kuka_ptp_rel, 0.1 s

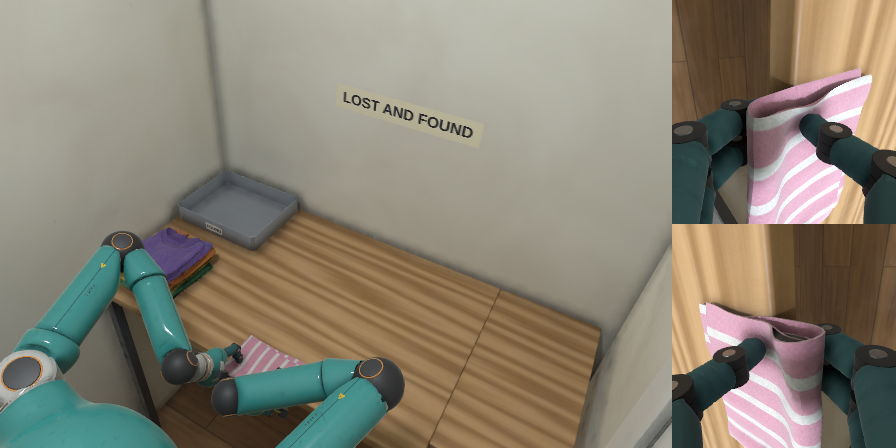R joints 128 50 -99 142 49 -90 -55, 445 -69 803, 64 0 -77, -77 0 -64, 13, tips 0 -21 145, 12 8 146, -12 9 146. L joints 126 49 -97 141 -131 92 125, 445 63 803, 64 0 -76, 76 0 64, 14, tips 0 19 145, 12 -12 146, -12 -12 146. Torso joints 329. Base. Camera -111 -512 1885, 68 38 -63, 51 -86 4

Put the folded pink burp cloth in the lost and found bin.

R: PTP_REL {A1 0.22, A2 -0.01, A3 0.22, A4 0.01, A5 0.39, A6 -0.05, A7 -0.05}
R: GRIP(0.0)
R: SET_thumb({thumb_x 0.0, thumb_y 7.4, thumb_z -3.7})
R: SET_index({index_x 0.0, index_y -5.2, index_z -3.0})
R: SET_middle({middle_x 0.0, middle_y -6.1, middle_z -3.0})
L: PTP_REL {A1 0.09, A2 0.03, A3 0.12, A4 0.17, A5 0.18, A6 0.12, A7 0.07}
L: GRIP(0.0)
L: SET_thumb({thumb_x 0.0, thumb_y -10.7, thumb_z -5.8})
L: SET_index({index_x 0.0, index_y 8.0, index_z -4.0})
L: SET_middle({middle_x 0.0, middle_y 8.1, middle_z -4.0})
